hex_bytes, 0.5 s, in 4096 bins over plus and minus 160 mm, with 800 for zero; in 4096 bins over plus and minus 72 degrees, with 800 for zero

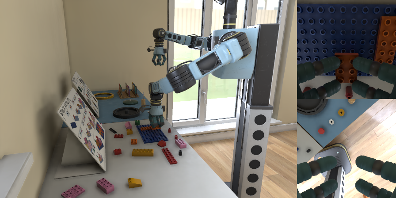R 72 194 1532, 0 100 0, 43 0 90, 22, tips 19 -19 109, 19 19 109, -19 20 109, -19 -20 109. L 35 474 1115, 0 100 -1, -24 1 97, 14, tips 19 15 108, 19 -15 109, -19 -15 109, -19 15 109. Base. Camera 511, 0 27 96, 100 1 0

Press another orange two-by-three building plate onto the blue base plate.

800800800800800800CD68008008008008008008008008008008008007FE8038BF7FD7FB7FEFEF800800800800800800800800800800800800800800800
